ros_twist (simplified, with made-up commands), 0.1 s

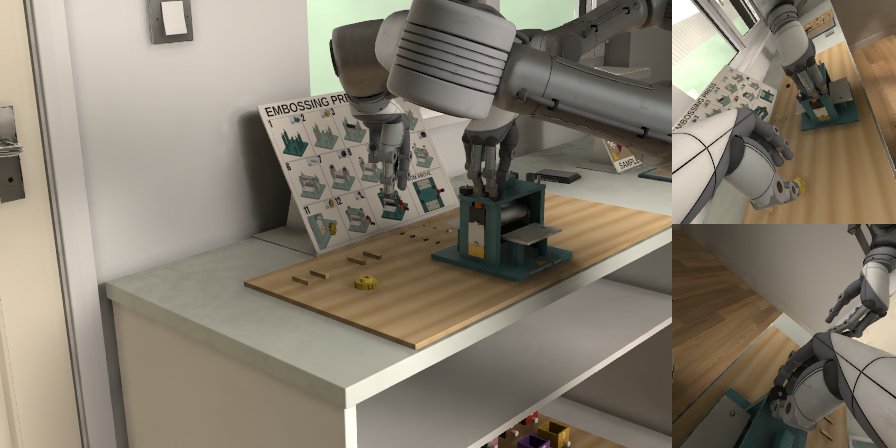R 531 78 915, 0 -1 -100, -8 100 -1, 15, tips 16 35 134, 25 67 135, 7 65 134, -11 45 62. L 568 285 958, 0 0 -100, -50 87 0, 29, tips 15 -28 134, 25 -73 136, 7 -73 135, -11 -44 72. Base. Camera -282 1229 1281, 69 -67 -29, -70 -71 -3

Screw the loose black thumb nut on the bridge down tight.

right_twist: {linear: {x: 0.003, y: 0.000, z: 0.006}, angular: {x: 0.01, y: 0.00, z: -1.31}}
right_gripper: {position: 0.000}
right_thumb: {thumb_x: 0.000, thumb_y: -0.011, thumb_z: 0.006}
right_index: {index_x: 0.000, index_y: 0.000, index_z: 0.000}
right_middle: {middle_x: 0.000, middle_y: 0.000, middle_z: 0.000}
right_ring: {ring_x: 0.000, ring_y: 0.010, ring_z: -0.003}
left_twist: {linear: {x: 0.001, y: 0.003, z: -0.001}, angular: {x: 0.00, y: 0.00, z: 0.00}}
left_gripper: {position: 0.028}
left_thumb: {thumb_x: 0.000, thumb_y: 0.000, thumb_z: 0.000}
left_index: {index_x: 0.000, index_y: 0.000, index_z: 0.000}
left_middle: {middle_x: 0.000, middle_y: 0.000, middle_z: 0.000}
left_ring: {ring_x: 0.000, ring_y: 0.000, ring_z: 0.000}
cmd_vel: {linear: {x: 0.000, y: 0.000}, angular: {z: 0.00}}
